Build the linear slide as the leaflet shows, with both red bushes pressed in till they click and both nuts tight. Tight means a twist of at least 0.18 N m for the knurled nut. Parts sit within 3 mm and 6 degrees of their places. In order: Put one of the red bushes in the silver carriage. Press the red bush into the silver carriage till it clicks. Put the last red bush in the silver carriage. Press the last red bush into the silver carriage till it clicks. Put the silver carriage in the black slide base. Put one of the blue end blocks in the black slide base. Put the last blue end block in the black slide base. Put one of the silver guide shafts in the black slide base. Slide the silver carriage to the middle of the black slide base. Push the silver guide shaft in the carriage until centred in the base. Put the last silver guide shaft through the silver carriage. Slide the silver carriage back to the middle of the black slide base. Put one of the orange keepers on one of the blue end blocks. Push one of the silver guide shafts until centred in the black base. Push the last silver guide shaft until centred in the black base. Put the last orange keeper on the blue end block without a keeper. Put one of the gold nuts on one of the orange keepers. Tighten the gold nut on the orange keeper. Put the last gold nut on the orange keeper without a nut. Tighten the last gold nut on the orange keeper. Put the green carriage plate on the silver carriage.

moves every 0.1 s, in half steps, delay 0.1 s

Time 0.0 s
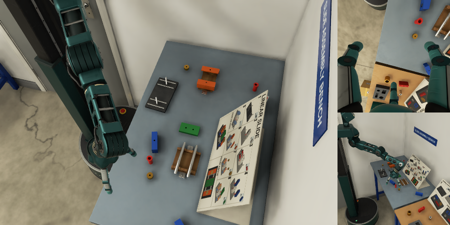C557 R438728350500600500587500451148t500416653i573542653m427542653e432652401

hold
R500502500503492495500t500506500i495497500m505497500
R502504499508480485500t500512500i490494500m510494500
R502502499508480485500t500511500i490494500m510494500
Rt500509500i491495500m509495500
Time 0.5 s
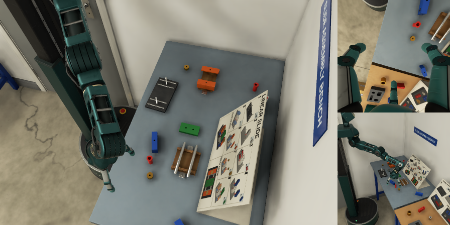C557 R438729350507600505591496459131t500426653i564537653m436537653e430652400

Rt500506500i491495500m509495500
R501500502500498500500t500505500i491495500m509495500
Rt500505500i491495500m509495500
Rt500507500i491495500m509495500
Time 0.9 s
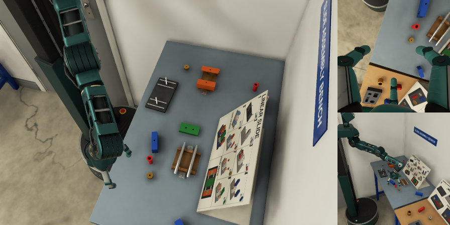C557 R439729350507600505592495461110t500434653i554531653m446531653e430651400

Rt500508500i491495500m509495500
Rt500508500i490494500m510494500
Rt500508500i490494500m510494500
Rt500508500i490494500m510494500
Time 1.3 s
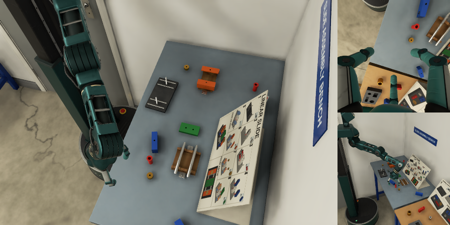C557 R439729350507600505592495461087t500443653i542525653m458525653e430651400

Rt500508500i490494500m510494500
R500500500t500508500i489494500m511494500
Rt500511500i495497500m505497500
Rt500512500i495497500m505497500
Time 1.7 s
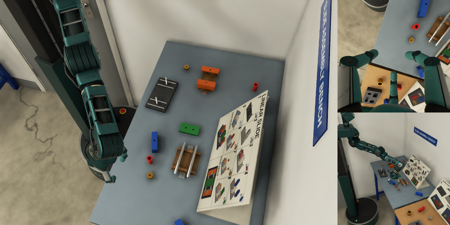C557 R439729350507600505592495461062t500454653i531518653m469518653e430651400

Rt500513500
Rt500504499i492496498m508496498
Rt500511497i484491494m516491494
R502502499503494495500t500503499i498499499m502499499
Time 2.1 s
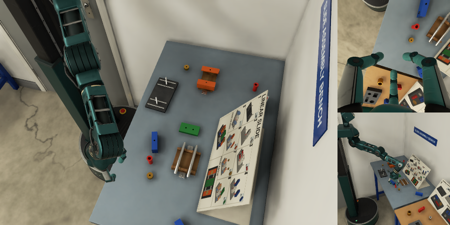C557 R439729350507600505592495461043t500465652i524514651m476514651e430651400

R503504500507484486500t500502500i505503501m495503501
R503504500507480483500
Rt500498501
R500500500i502501501m498501501
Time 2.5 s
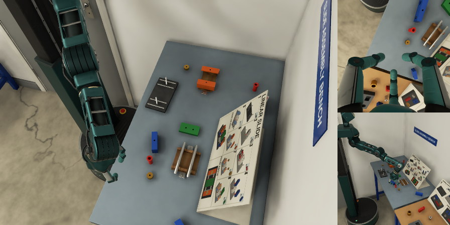C557 R439729350515598510595489470048t500467652i528516652m472516652e429652400

hold
hold
hold
hold
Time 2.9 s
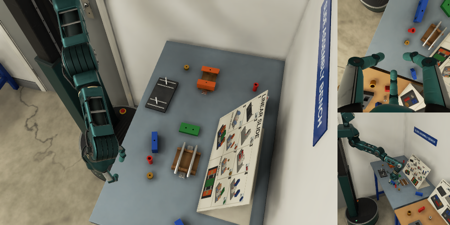C557 R439729350515598510595489470050t500466652i529517653m471517653e429652400

R500500500
R504504499500496500500
R513512499499492498500
R523522499496486498500
R530530498496478498500
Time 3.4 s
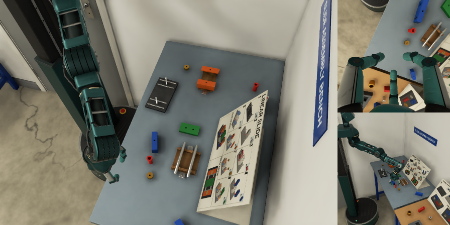C557 R441731350515598510596488474050t500466652i529517653m471517653e430655401

R537536500494472500500e521558519
R544542505493468498500e525568523
R548544509493464498500e523572530
R548548516493460498500
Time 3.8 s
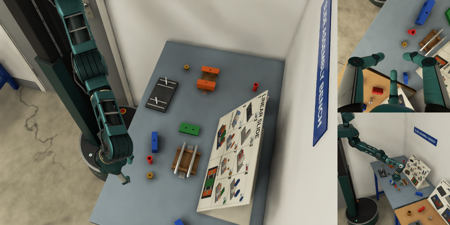C557 R449739351514599509599486495050t500466652i529517653m471517653e435668405

R548550522492456499500
R546548529491456502500
R540546537491456502500
R534542542490456504500
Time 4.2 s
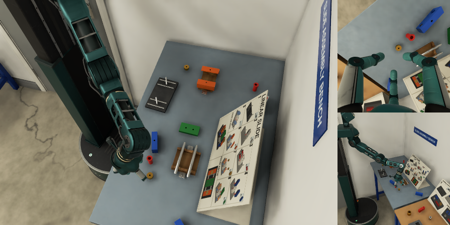C557 R458749356511599508596487526050t500466652i529517653m471517653e439686416

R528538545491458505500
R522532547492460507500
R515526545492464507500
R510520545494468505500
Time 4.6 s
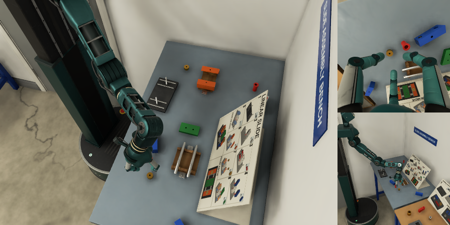C557 R464756365505600505584493554050t500466652i529517653m471517653e439701428

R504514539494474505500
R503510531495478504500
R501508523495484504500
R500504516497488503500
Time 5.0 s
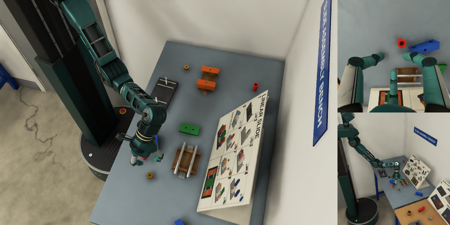C557 R465759372501600501573499569050t500466652i529517653m471517653e437708437

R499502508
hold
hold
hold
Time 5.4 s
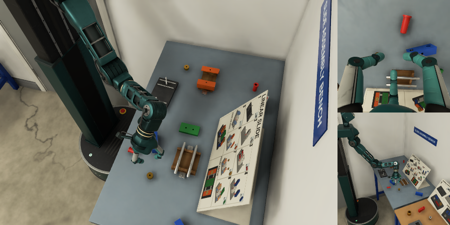C557 R464759374500600500570500571050t500466652i529517653m471517653e437710438

R498500501500498500500i501500500m499500500
R488502508500486500500t500496500i504502500m496502500
R478506514500474500500
R472506519500466500500
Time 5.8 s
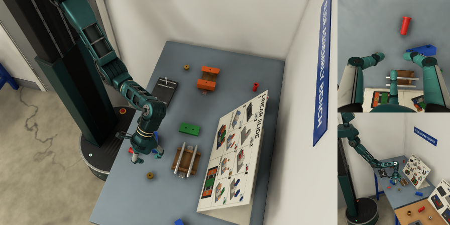C557 R463760375500600500565500576054t500465652i530518653m470518653e434713441

R472506519500464500500
R472506519500464500500
R470508518500466500500
R470508518500466500500
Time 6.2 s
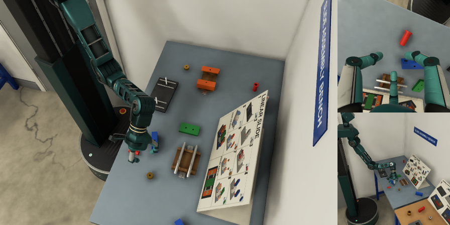C557 R458761378500600500547500588058t500463652i532519653m468519653e428717446

R473508518500464500500
R472508519500464500500
R472510519500466500500
R473512518500466500500
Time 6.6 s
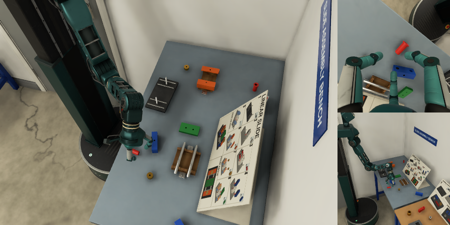C557 R451762382500600500520500598058t500463652i532519653m468519653e420723454

R472514516500464500500
R475514517500466500500
R478514514500470500500
R487510509500480500500
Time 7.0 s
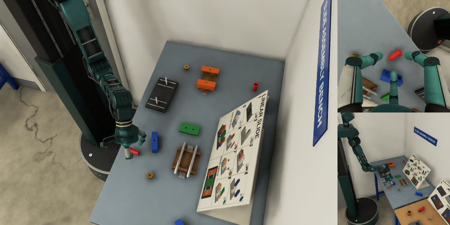C557 R446765386500600500498500600058t500463652i532519653m468519653e415725459

hold
hold
hold
hold
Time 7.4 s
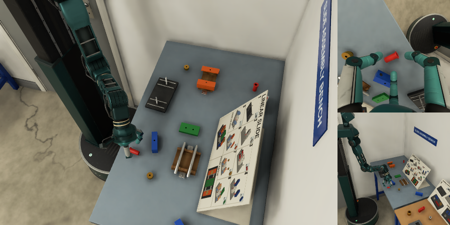C557 R444766387500600500489500599058t500463652i532519653m468519653e414726461

hold
Rt500504500i513507500m504498500
hold
Rt500504500
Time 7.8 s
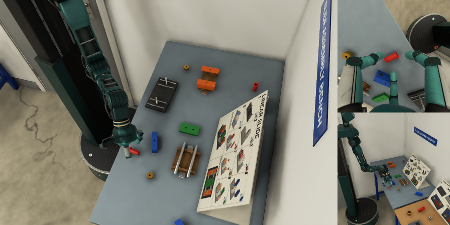C557 R444766387500600500489500599061t500465652i541523653m470517653e414726461

hold
hold
hold
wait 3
R500522500
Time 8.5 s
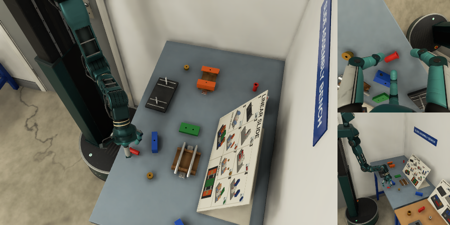C557 R445766387500600500489500599062t500467652i545526653m471517653e414726461

R501542502500502500500
R501550504
R503542503500502497500
R501526502
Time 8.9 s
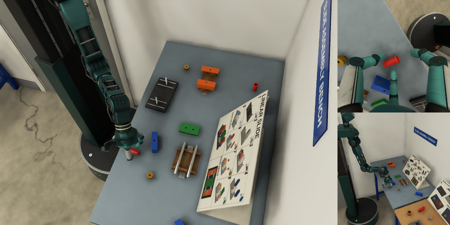C557 R445774387500600500490500600062t500467652i545526653m471517653e413726462

hold
hold
hold
Rt500511502m507496502
hold
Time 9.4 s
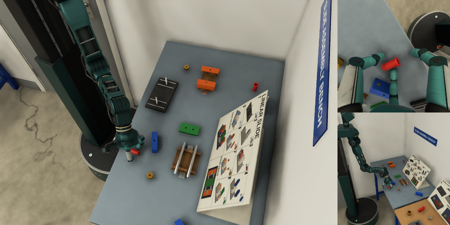C557 R445776387501600500491500600060t500469653i545526653m472516653e413727463

Rt500513501m507496502
Rt500514499m508496501
Rt500513498m508496501
Rt500507498m508496501
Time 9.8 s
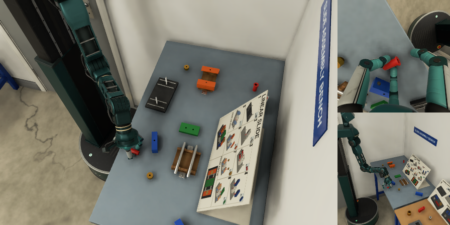C557 R445776387501600500491500600043t500487654i545526653m480512655e413727463

Rm509495499
Rt500501498m509495498
Rt500502498
Rt500503497
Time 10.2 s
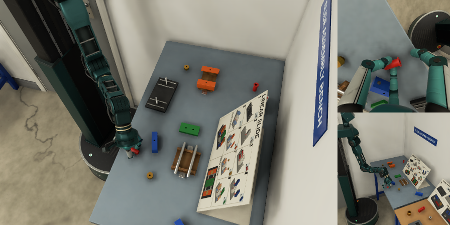C557 R445775387501600500491500600041t500487652i545526653m481511657e413726463

Rt500505498
Rt500506498
Rt500506499
Rt500506500
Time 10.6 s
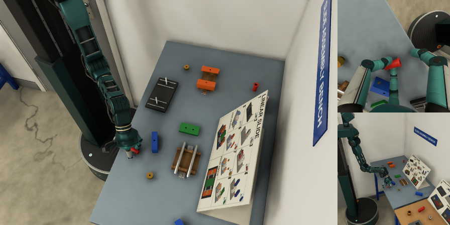C557 R445775387501600500491500600041t500488652i545526653m481511657e413726463

Rt500506500
R499500498
R499488498t500505497
R499472498t500504496
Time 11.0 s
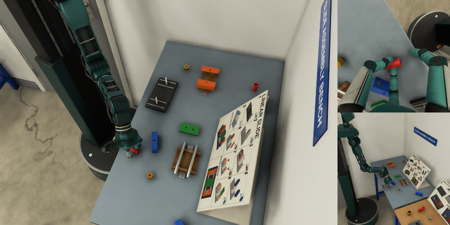C557 R445775387501600501491499600040t500489654i545526653m480511657e413727462

R500456500498500501500t500503494m509495498
R500458503498508501500t500501494
R500476503494522500500t500500496
R500492500490534498500
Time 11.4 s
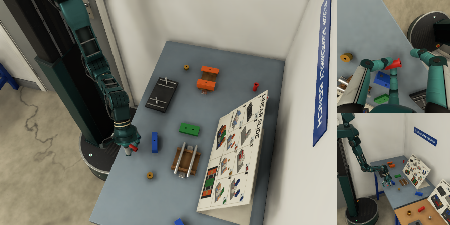C557 R445767387501600498498502600041t500487649i545526653m482510658e414726462

R500500500490538498500
R500500500490538498500
R501500502489538496500
R500498503488538495500
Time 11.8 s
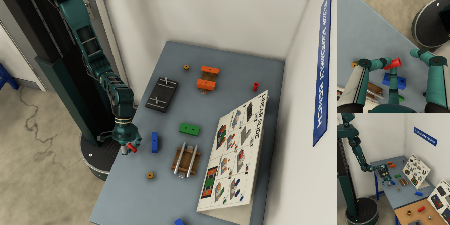C557 R445767387501600491522508597041t500486649i545526653m483510658e414727463

R498498501488538495500
R500498500489538494500
R501498502488536492500
R501498502485536492500
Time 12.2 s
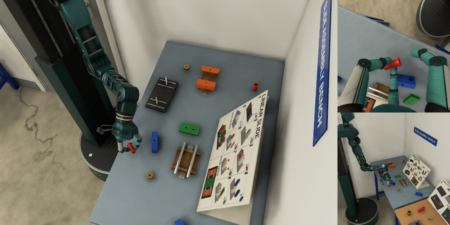C557 R445766387503598481550515585041t500486649i545526653m483510658e415727465

R500498503482534492500
R500498503482534489500
R498498501481534487500
R500498500481532487500
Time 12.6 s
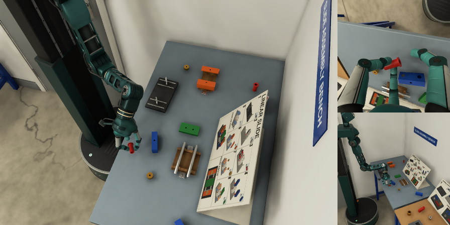C557 R445766387504594467571520567041t500486649i545526653m483510658e414727468

R501500502483532486500
R500500503483532483500
R498498501483532483500
R500498500483530483500
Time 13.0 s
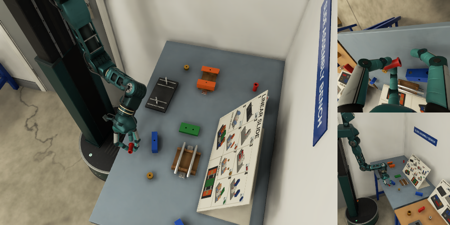C557 R445765387505589454587519546041t500486649i545526653m483510658e413728470

R501498502483530480500
R501500502483530480500
R500498500482530479500
R500500500483528478500
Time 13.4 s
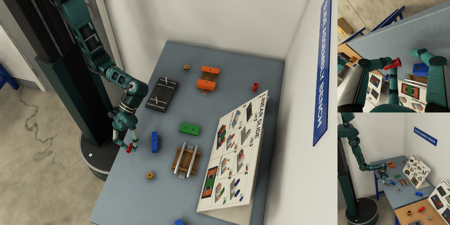C557 R445765387506581442596510525041t500486649i545526653m483510658e413728471

R498498501483526478500
R500498500483526475500
R500498500483526475500
R500500500483526475500
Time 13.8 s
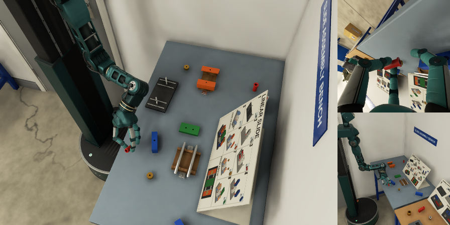C557 R445764386508572431600494505041t500486649i545526653m483510658e411728473

R500500500482524473500
R500500500484522472500
R500500500485522471500
R502500499485522471500
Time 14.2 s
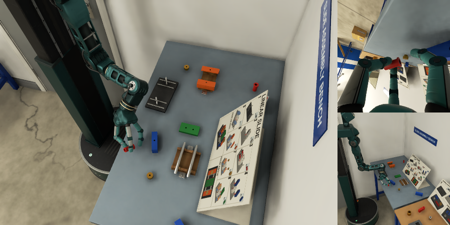C557 R445764386508562422596474490041t500486649i545526653m483510658e410729475

R502500499487520469500
R500500500491520468500
R500500500495522467500
R500500500497522466500
